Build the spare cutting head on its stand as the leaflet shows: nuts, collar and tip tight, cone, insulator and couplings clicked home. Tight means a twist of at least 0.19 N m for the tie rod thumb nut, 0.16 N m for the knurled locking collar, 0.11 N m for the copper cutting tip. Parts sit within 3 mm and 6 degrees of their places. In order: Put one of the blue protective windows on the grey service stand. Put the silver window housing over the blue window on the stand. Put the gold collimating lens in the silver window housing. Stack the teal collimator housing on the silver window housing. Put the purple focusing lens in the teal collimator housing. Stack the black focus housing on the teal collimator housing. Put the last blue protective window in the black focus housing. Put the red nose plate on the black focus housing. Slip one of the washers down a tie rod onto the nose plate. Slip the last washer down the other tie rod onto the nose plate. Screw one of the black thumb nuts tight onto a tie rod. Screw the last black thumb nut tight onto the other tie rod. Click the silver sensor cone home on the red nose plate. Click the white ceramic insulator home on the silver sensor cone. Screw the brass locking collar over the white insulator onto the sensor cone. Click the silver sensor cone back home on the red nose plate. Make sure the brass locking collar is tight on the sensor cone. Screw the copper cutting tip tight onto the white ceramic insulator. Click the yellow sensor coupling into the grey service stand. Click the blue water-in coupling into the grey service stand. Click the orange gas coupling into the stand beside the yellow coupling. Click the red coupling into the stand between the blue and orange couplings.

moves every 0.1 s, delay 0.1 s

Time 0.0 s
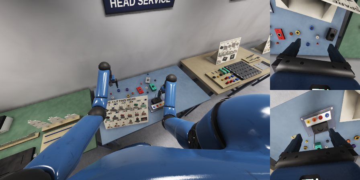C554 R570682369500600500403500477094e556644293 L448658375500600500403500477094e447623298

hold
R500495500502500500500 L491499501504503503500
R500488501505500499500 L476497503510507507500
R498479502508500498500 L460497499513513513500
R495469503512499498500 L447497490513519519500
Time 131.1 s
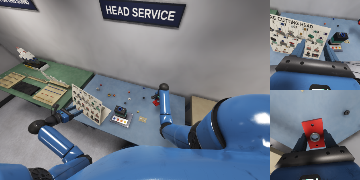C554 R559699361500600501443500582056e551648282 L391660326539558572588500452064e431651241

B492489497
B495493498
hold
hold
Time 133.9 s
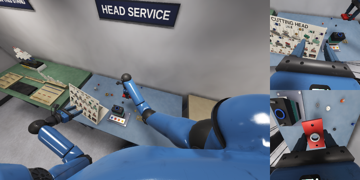C554 R480678365500600500525499597056e522637299 L392661326539558572588500452064e431651241

R472504482500507500500
R483507487500504501500
R491507492500502501500
R496504497
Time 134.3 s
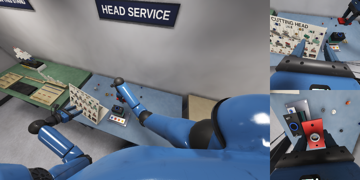C554 R471681359500600501532499595056e519637297 L392661326539558572588500452064e431651241

R499501499
R500500500
hold
hold
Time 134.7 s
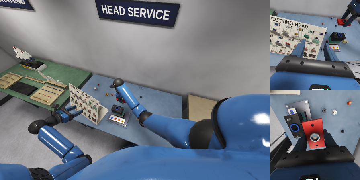C554 R471681359500600500532500595056e519637297 L392661326539558572588500452064e431651241

hold
R495499491
R489500482
R485501476
R483503473
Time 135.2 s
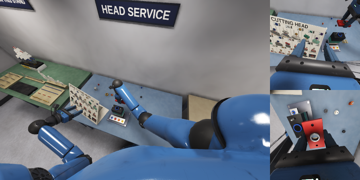C554 R467682354500600501532499595056e518638293 L392661326539558572588500452064e431651241

R483504474
R486504478
R490505483
R493504489
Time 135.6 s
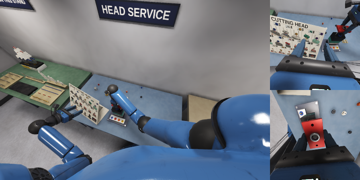C554 R460684343500600501532499595056e517640288 L392661326539558572588500452064e431651241

R496502495
R499502499
R500504500
R501505500
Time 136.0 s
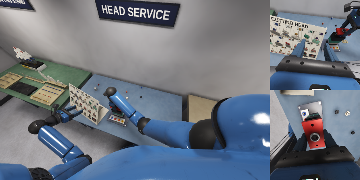C554 R459685342500600501532500595056e517640287 L392661326539558572588500452064e431651241

R501506499
R500506500
R500503500
hold
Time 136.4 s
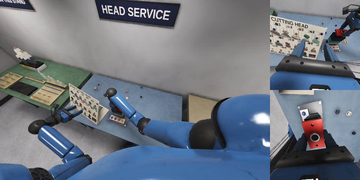C554 R459688342500600500532500595056e517640287 L392661326539558572588500452064e431651241

hold
R500506499
R500513499
R501513500
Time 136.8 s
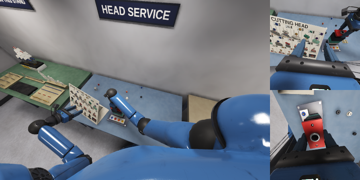C554 R459691342500600500532500595056e517640287 L392661326539558572588500452064e431651241

R500510500500500500510
R500505500500501500508
hold
R500501500500500500500
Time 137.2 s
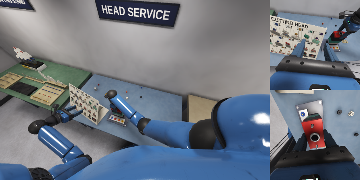C554 R459694342500600500533500595064e517640287 L392661326539558572588500452064e431651241

hold
hold
hold
R501500499
hold
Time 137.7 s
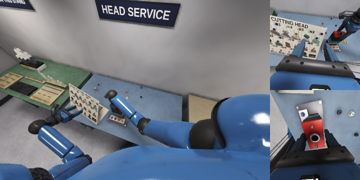C554 R459694342500600500532500595064e517640287 L392661326539558572588500452064e431651241

hold
hold
R500492500
R500485501
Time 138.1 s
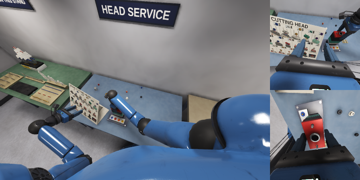C554 R459693342500600500532500595064e517640287 L392661326539558572588500452064e431651241

R503479507500497500500
R509476515500493499500
R519483529500487500500
R529496541500480500496
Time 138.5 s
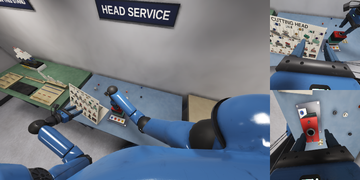C553 R464684349500600501521499598064e517639291 L392661326539558572588500452064e431651241

R538507543500474500500
R544514539500470500480
R548523526500467500500
R550529510500466499468
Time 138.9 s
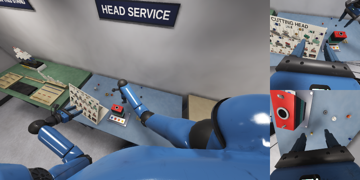C554 R482691365500600500477500597052e524638297 L392661326539558572588500452064e431651240

R547533490500465499500
R542534474501464500493
R534535464501465500500
R528535458500467500500
